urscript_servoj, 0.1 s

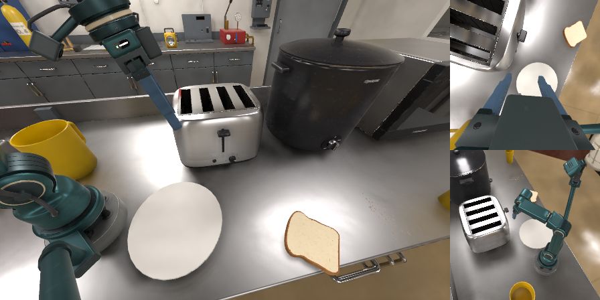R joints 9 -6 94 -11 79 23, 228 -118 1148, 19 -21 -96, -51 -85 9, 58. Camera 68 -354 1310, 59 40 -70, 56 -83 0
servoj([0.1520, -0.1054, 1.6461, -0.1871, 1.3767, 0.3937])
rq_move(70)

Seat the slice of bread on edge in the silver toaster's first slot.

servoj([0.2560, -0.1676, 1.7834, -0.2627, 1.2325, 0.5217])
rq_move(83)
